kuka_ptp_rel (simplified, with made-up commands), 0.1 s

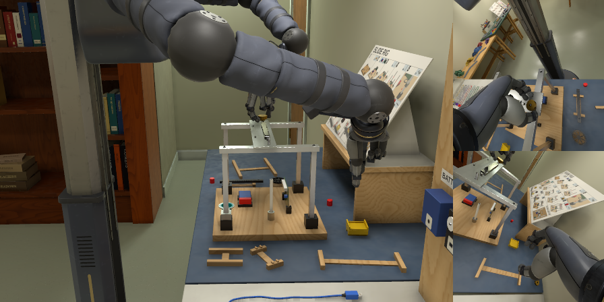R joints 51 57 -72 81 117 -48 -72, 529 -262 1034, 4 13 -99, 31 94 14, 44, tips 15 18 124, 24 76 125, 6 76 125, -10 40 66, -21 39 60. L joints 88 34 -116 103 120 -63 -90, 367 106 1077, 0 9 -100, 82 57 5, 32, tips 15 -23 125, 24 -70 125, 6 -70 125, -10 -40 62, -21 -39 56. Torso joints 933. Base. Camera 251 -1112 1362, 1 95 -30, 100 -2 -2

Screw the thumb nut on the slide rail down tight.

R: PTP_REL {A1 -0.07, A2 -0.02, A3 -0.01, A4 -0.01, A5 0.00, A6 0.08, A7 -0.06}
R: GRIP(43.9)
L: PTP_REL {A1 -0.08, A2 1.81, A3 0.27, A4 0.82, A5 0.89, A6 1.36, A7 -1.19}
L: GRIP(31.6)
L: SET_ring({ring_x 0.0, ring_y 0.0, ring_z 1.2})
